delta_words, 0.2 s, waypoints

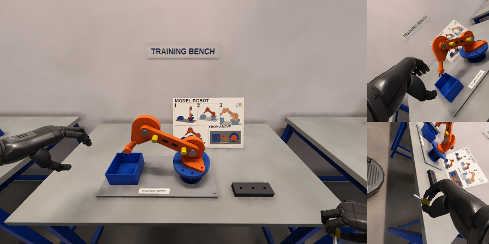R 436 464 150, 1 99 14, -82 -7 57, 15, tips 16 33 124, 24 63 125, 6 63 125, -10 43 56, -22 42 51. L -305 282 272, 18 90 39, -39 43 -82, 60, tips 15 -9 124, 21 -84 125, 5 -84 125, -12 -85 121, -27 -87 109. Base. Head 0 29. Camera 1368, 0 54 84, 100 0 0

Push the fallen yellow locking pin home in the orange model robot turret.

R left 24 up 17 away 28 tipaway 4 ccw 5 tipright 1 close 15t500510497i500494498m500496498r500500500l501499500 L right 0 close 1t500500500i500500500m500500500r500500500l500501500 B500500500
